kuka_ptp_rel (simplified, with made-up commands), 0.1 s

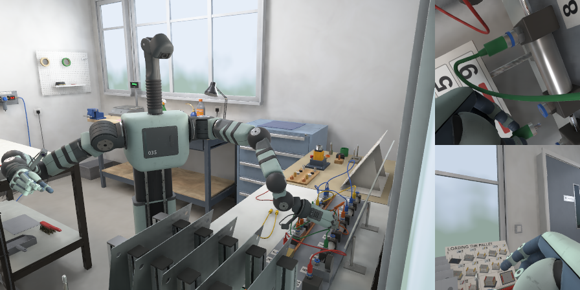R joints 148 125 59 121 39 -10 -54, 447 -389 319, 56 72 -41, 81 -38 46, 17, tips 12 19 105, 13 60 105, 5 37 62, -8 34 55. L joints 93 29 49 58 63 47 -64, 610 483 101, -16 87 -46, -98 -19 -2, 2, tips 11 -28 105, 14 -49 106, 6 -37 55, -8 -35 49. Torso joints 789. Base. Camera 1324 -255 632, -89 38 -25, 39 92 -1

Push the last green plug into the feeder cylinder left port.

R: GRIP(16.7)
L: PTP_REL {A1 -1.27, A2 0.05, A3 0.35, A4 -1.04, A5 1.03, A6 0.92, A7 2.12}
L: GRIP(0.0)
L: SET_ring({ring_x 0.0, ring_y 0.2, ring_z 1.2})
